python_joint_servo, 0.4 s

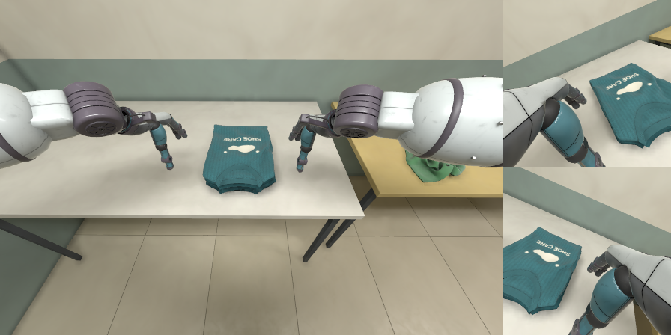R joints 112 60 -99 128 51 -63 84, 638 -148 1023, 0 20 -98, 100 -2 0, 119, tips 21 -14 152, 30 127 154, 6 131 154. L joints 121 71 -108 126 57 -52 71, 642 248 1027, 0 -21 -98, -100 1 -1, 119, tips 22 14 152, 30 -130 153, 6 -130 155. Torso joints 488. Base. Head 0 49. Camera 189 0 1450, 66 0 -75, 0 -100 0
right.servo_j([1.963, 1.043, -1.724, 2.235, 0.882, -1.103, 1.463])
right.gripper.move(0.119)
right.move_thumb(0.021, -0.014, 0.152)
right.move_index(0.030, 0.127, 0.154)
right.move_middle(0.006, 0.131, 0.154)
left.servo_j([2.110, 1.234, -1.881, 2.196, 0.997, -0.916, 1.232])
left.gripper.move(0.119)
left.move_thumb(0.022, 0.014, 0.152)
left.move_index(0.030, -0.130, 0.153)
left.move_middle(0.006, -0.130, 0.155)
torso.move(0.488)
base.move(0.000, 0.000, 0.000)
head.move(0.001, 0.851)

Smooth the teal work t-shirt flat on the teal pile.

finish()
